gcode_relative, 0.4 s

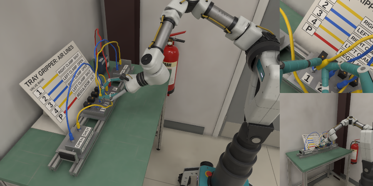R 695 73 141, 86 13 -50, 17 -98 4, 6, tips 0 -17 198, -1 4 197, -8 2 199. Camera 330 738 740, 21 -76 -62, -96 -27 1

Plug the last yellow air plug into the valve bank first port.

G91 G1 X15.9 Y3.7 Z-10.4 A-4.3 B-4.5 C4.2 S24.9
M100 (thumb) 0.0 0.2 -0.1
M100 (index) -0.3 0.0 -0.1
M100 (middle) 0.0 -0.1 0.0
